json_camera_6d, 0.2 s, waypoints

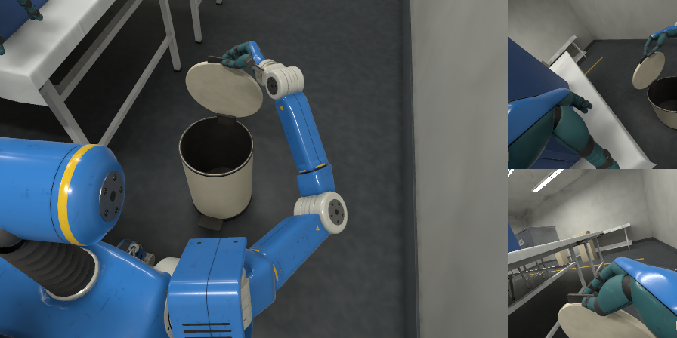R -75 -303 922, -85 1 52, 24 -88 40, 1, tips 15 38 124, 21 54 125, 4 54 125. L -470 -276 662, -2 55 84, -24 81 -54, 96, tips 15 12 123, 21 -106 124, 4 -106 125. Base. Camera 1220, 3 -55 -84
{"right": {"position": [-0.075, -0.303, 0.922], "rotation": [-0.466, -0.469, -0.750, 0.241, -0.883, 0.402], "gripper": 0.001, "thumb": [0.015, 0.038, 0.124], "index": [0.021, 0.054, 0.125], "middle": [0.004, 0.054, 0.125]}, "left": {"position": [-0.470, -0.276, 0.662], "rotation": [0.971, 0.212, -0.111, -0.238, 0.809, -0.538], "gripper": 0.096, "thumb": [0.015, 0.012, 0.123], "index": [0.021, -0.106, 0.124], "middle": [0.004, -0.106, 0.125]}, "base": [0.000, 0.000, 0.000]}

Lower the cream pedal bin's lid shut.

{"right": {"position": [-0.079, -0.283, 0.912], "rotation": [-0.483, -0.407, -0.775, 0.234, -0.913, 0.334], "gripper": 0.000, "thumb": [0.016, 0.049, 0.120], "index": [0.020, 0.047, 0.122], "middle": [0.004, 0.051, 0.124]}, "left": {"position": [-0.470, -0.276, 0.662], "rotation": [0.971, 0.213, -0.110, -0.238, 0.809, -0.538], "gripper": 0.096, "thumb": [0.015, 0.012, 0.123], "index": [0.021, -0.106, 0.124], "middle": [0.004, -0.106, 0.125]}, "base": [0.000, 0.000, 0.000]}
